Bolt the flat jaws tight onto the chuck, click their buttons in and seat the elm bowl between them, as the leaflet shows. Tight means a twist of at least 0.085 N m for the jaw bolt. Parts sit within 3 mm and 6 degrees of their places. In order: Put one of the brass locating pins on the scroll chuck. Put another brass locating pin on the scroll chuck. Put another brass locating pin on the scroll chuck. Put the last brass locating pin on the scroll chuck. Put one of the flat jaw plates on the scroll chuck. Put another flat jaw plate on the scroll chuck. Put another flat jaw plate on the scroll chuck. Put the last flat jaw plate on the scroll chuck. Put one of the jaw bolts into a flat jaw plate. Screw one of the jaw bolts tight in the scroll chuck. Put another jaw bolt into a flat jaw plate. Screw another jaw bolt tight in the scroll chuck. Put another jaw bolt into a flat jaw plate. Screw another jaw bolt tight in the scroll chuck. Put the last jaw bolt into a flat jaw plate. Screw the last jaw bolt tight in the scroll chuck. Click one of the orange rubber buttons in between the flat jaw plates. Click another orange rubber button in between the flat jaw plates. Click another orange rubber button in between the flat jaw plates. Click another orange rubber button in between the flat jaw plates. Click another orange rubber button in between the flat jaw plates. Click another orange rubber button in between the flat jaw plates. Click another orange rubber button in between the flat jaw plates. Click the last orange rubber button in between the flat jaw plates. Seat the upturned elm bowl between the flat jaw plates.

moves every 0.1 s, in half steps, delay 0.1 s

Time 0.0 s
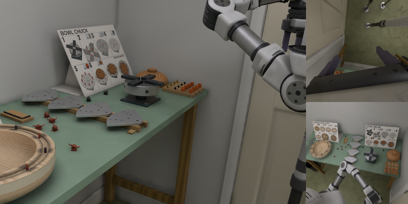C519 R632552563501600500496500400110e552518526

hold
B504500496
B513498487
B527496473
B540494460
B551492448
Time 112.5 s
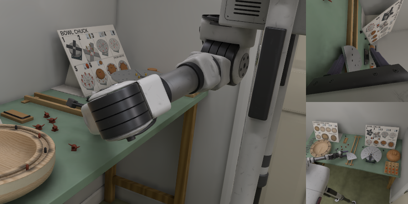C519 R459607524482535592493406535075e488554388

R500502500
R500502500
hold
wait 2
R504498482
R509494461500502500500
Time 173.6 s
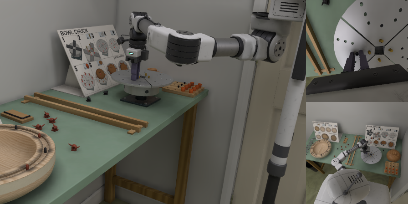C519 R489593581500600501513499599015e524542498

R500500500500374496500
R500500500501374497500e500494500
R500500500503374496500e501492497
R500500500502374495500
R500500500502374495500
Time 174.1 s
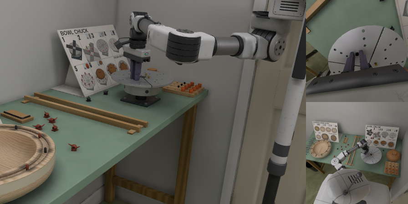C519 R489593581500600501417499556015e524542498

R500500500500372496500
R500500500500372496500
R500500500502374495500
R500500500503374496500
R500500500501374497500
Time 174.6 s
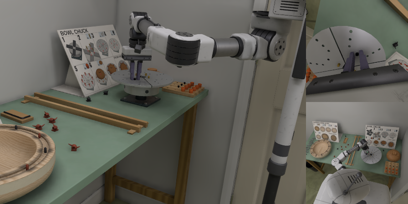C519 R489593581500600501414501449015e524544498

R500500500500374496500
R500500500502374495500
R500500500502374495500
R500500500502374495500
R500500500503374496500
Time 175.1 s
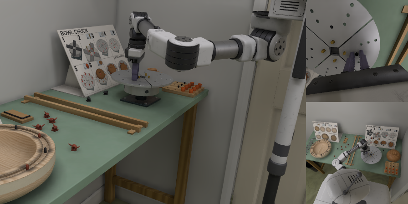C519 R489593581500600501507501400015e524548499

R500500500501372497500
R500500500502372495500e503404494
R500500500502374495500
R500498496500372496500e504440495
R501500502503374496500e502488499
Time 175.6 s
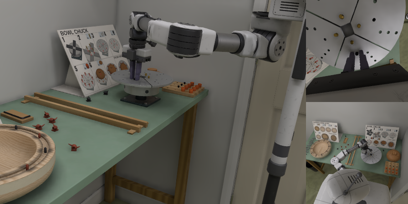C519 R489593581500600501593500463015e524536498

R498500501501400497500
R500500500501448497500
hold
hold
R500500500501500502485
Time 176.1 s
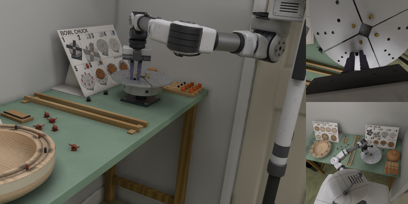C519 R489593581500600501600500508015e524535498

hold
R500500500500500500500
R500500500
hold
hold
R500500500500508500500
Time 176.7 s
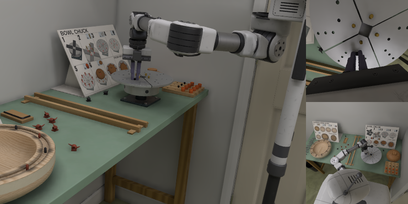C519 R489593581500600501600500508009e524535498

R500500500499550503500
R500500500499596503500e501504497
R500500500499620503500
R500500500497624504500e501506497
R500500500498626505500
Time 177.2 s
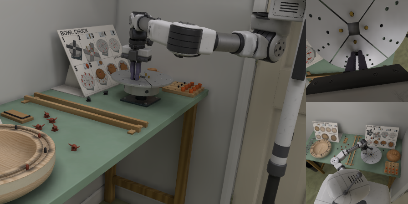C519 R489593581500600501584500445009e524537498

R502500499498628505500e501506497
R502500499500626504500
R502500499497626504500e501504497
R502500499497626504500
R502500499497628504500e500502500
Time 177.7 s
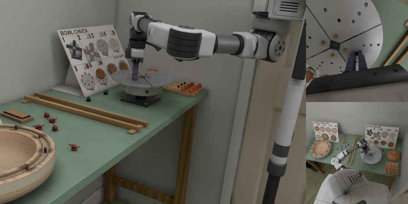C519 R489593581499600501487501401009e524539498

R502500499497626504500
R501500497497626504500e501504497
R501500497497626504500
R501500497498626505500e500506500
R501500497498626505500
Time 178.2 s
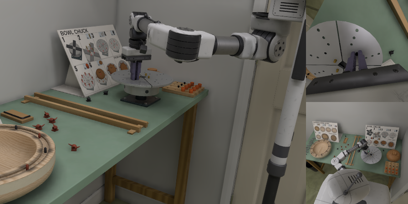C519 R489593581500600501405500468009e524541498

R501500497498626505500e499500503
R501498497497626504500
R501498497497626504500e499500503
R501498497498628505500
R501498497498628505500e501502497
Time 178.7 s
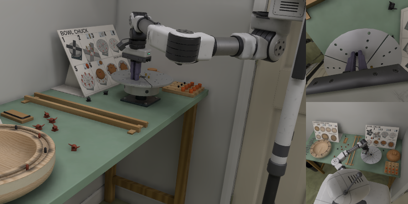C519 R489593581500600501430499571009e524542498

R499498498498626505500
R499498498497626504500e499498498
R499498498498626505500
R499498498498626505500e500498500
R499498498498626505500
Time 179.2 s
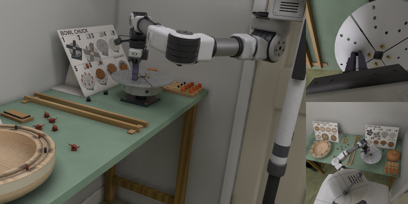C519 R489593581500600501534499594009e524543498

R499498498499618503500e499496498
R499498498499576503500
R499498498498532501500
hold
R499498498500500500500
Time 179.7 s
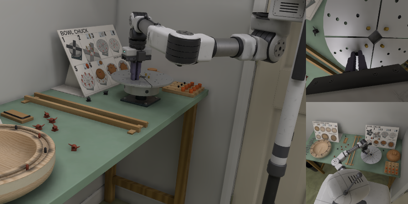C519 R489593581500600501586499552009e524543498

R499498498500498500514
R499498498500498500506
hold
hold
R501500502500492500500
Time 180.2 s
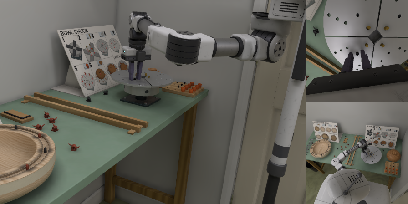C519 R489593581500600501585499552023e524543498

R501500502500450500500
R500500500501404497500e500500500
R502500499502378495500
R500500500502374495500e501496497
R500502500502374495500
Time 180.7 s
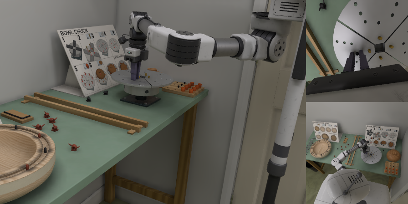C519 R489593581500600501524499597015e524543498

R500500500501374497500e498494501
R500500500500374496500e498494501
R500500500500374496500
R500500500502374495500e499496498
R500500500503374496500
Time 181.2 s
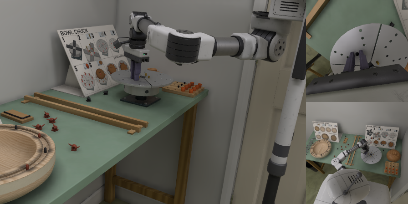C519 R489593581500600501424499565015e524542498

R500500500501372497500
R500502500500372496500
R500500500502374495500
R500500500502374495500
R500500500502374495500
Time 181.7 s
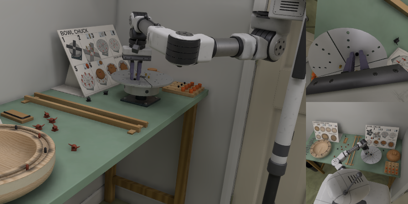C519 R489593581500600501409500459015e524544498

R500500500500374496500
R500500500500374496500
R500500500501374497500
R500500500503374496500
R500500500503374496500
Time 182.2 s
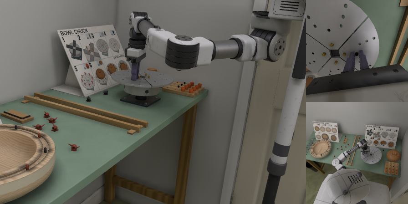C519 R489593581500600501496501400015e524547498

R500500500502372495500
R501500502502372495500
R501500502502374495500e504402491
R500500500500374496500
R500498496500372496500e504436495
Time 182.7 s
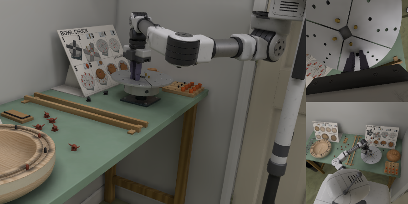C519 R489593581500600500588500453015e524537498

R500500500503380496500
R497500499501422497500
R500500500
hold
hold
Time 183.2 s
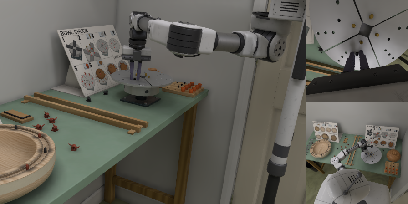C519 R489593581500600501600500508015e524536498

R500500500501500502485
hold
R500500500500500500500
hold
R500500500500508500500e499494503
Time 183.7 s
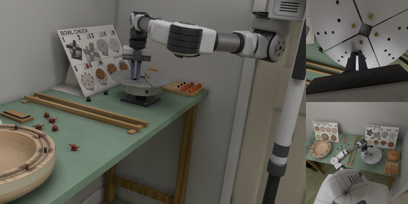C519 R489593581500600501600500508009e524536498

R500500500501550502500e499496503
R500500500499596503500
R500500500498620505500
R500500500498626505500e500508500
R500500500497626504500
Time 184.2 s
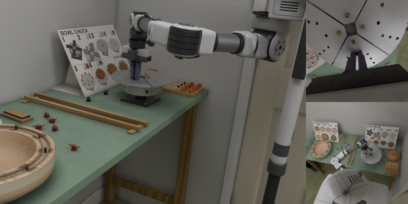C519 R489593581499600501577501436009e524537497

R502500499497626504500e500502500
R502500499497626504500
R502500499499626503500
R502500499499626503500e501508497
R502500499498626505500
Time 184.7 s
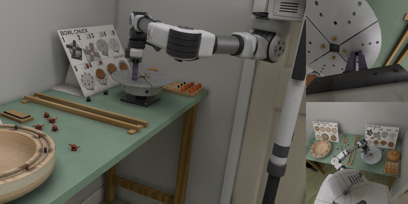C519 R489593581500600501476501403009e524539498

R502500499498628505500e500502500
R502500499497628504500
R501500497497626504500e500504500
R501500497497626504500
R501500497498626505500e500504500
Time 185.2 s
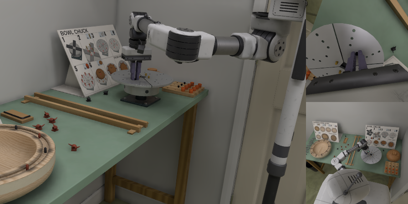C519 R489593581500600501402500479009e524541498

R501500497498626505500
R500500500498626505500e499502498
R500500500497628504500
R503500501497628504500e498502501
R502500499499626503500
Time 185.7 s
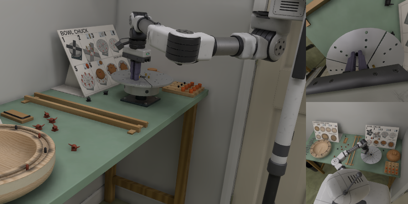C519 R489593581500600501438499579009e524542498

R502500499500626504500e501500497
R502500499498628505500
R502500499498628505500e500500500
R499500498497626504500
R499502498497626504500e499498498
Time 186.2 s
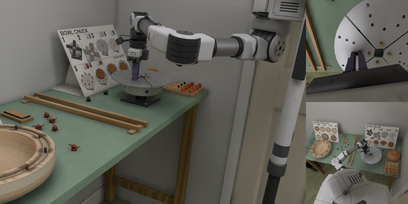C519 R489593581500600501544499590009e524543498

R499502498499620503500
R500502500499578503500
hold
R500500500500506500500
hold
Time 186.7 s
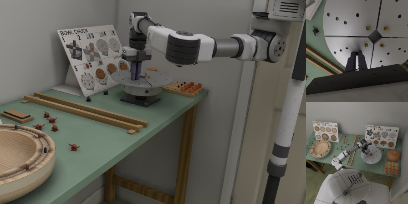C519 R489593581500600501585500552009e524543498

R500500500500500500500
hold
R500496500
R500492500
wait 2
R500486500
R500484500
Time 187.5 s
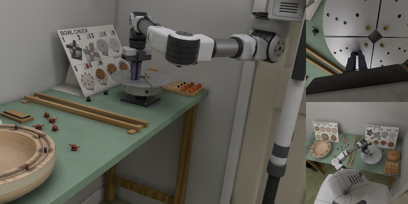C519 R489593581500600501585499552009e524543498

R500484500
hold
hold
hold
hold
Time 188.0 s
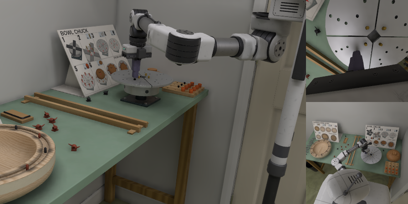C519 R489591581500600501585500552000e524542498

R506488506500500500522
R516478517500496500500
R535480540500488500500e487484523
R554492562500474500500e480488538
R567498578499458498500e475488550
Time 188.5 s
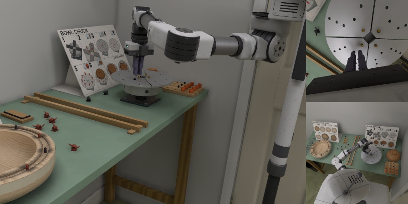C519 R493587587499600501582500557022e521540502

R570502583501446497500e473490560
R572500584501438497500e473486569
R573498586499436498500e473486573
R575500585499436498500e475486581
R573500586499436498500e478486587
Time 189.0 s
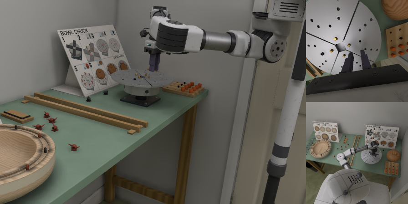C519 R511587608499600499544501590022e514536520

R574500583499434498500e483486591
R574502583499434498500e488488595
R572508584501434497500e493492597
R572514584500436496500e496498595
R567532578498436496500e501504590
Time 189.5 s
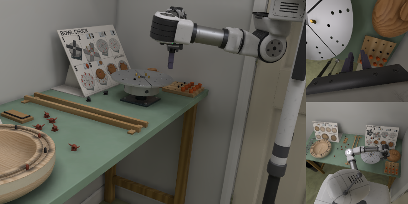C519 R529588629499600498488502599022e511534545

R561552567498438496500
R544572552499450498500
R529580532500464500500
R515574515500480500500
R506558506e499524507
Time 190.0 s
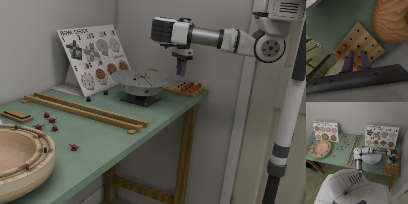C519 R541604643500600497447503585022e512542560

R501532502502498499500
hold
R500500500
hold
R500502500
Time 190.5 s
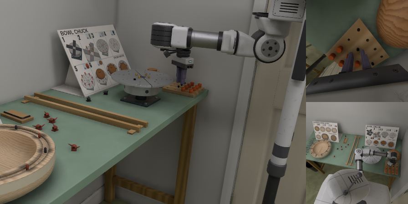C519 R541610643501600497446503584022e512543560

R494506501
R488512499
R489520501
R496522500
R500516500
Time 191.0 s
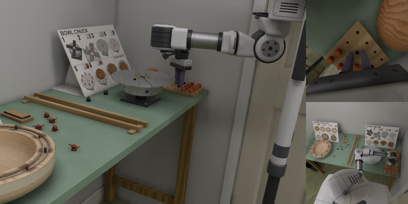C519 R539613644501600497446503584022e512545559

hold
hold
hold
R500500500500500500478
hold
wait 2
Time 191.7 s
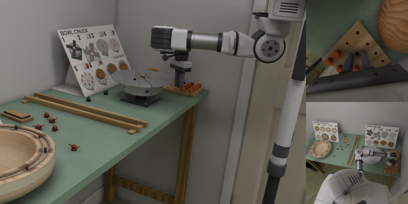C519 R539614643501600498446503584013e512546559

hold
hold
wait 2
R500482500
R500464500500498500500
R497444499500484500500
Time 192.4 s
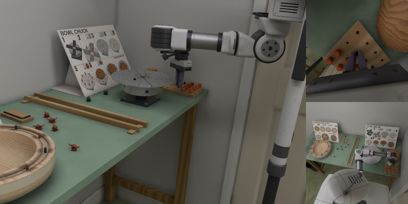C519 R539611643501600498446502584009e512544559

R495434496500466500500
R492432493499436498500e499458485
R489438492501408497500e499456480
R484444488501390497500e498466476
R482450483501382497500e499468473
